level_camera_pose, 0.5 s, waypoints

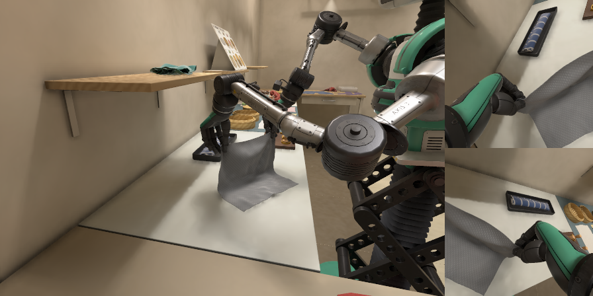R 179 252 869, 0 99 -16, -65 12 75, 0, tips 15 41 125, 20 51 126, 5 48 126, -12 47 122, -28 49 109. L 1 255 733, 16 99 -4, 57 -13 -81, 0, tips 15 -40 125, 23 -50 126, 4 -48 126, -13 -47 122, -28 -49 109. Base. Camera 406, 0 33 94, 100 0 0
R545563467500599484435512575000t500500500i500500500m500500500r500500500l500500500 L500564433516599496557487419000t500500500i500500500m500500500r500500500l500500500 B500500500

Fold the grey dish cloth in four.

R541567472498599487435509575001t502521491i499485494m500494496 L497569438514599498558490419000t502478491i497514494m500506496
